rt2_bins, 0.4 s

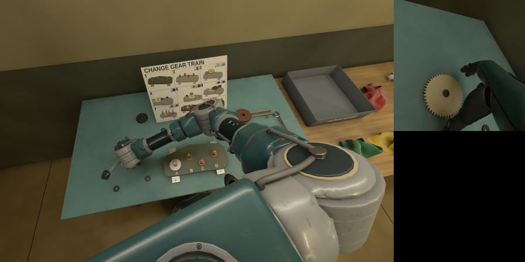R 449 174 901, 0 -1 -100, 91 40 0, 96, tips 11 -15 122, 22 111 122, 4 111 125, -10 40 66, -21 39 60. Base. Camera 111 -28 1616, 40 -19 -90, -43 -90 0

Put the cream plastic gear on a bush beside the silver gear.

0 131 132 119 128 128 131 0 128 128 128 128 128 128 128 128 128 128 128 128 128 128 128 128 128 128
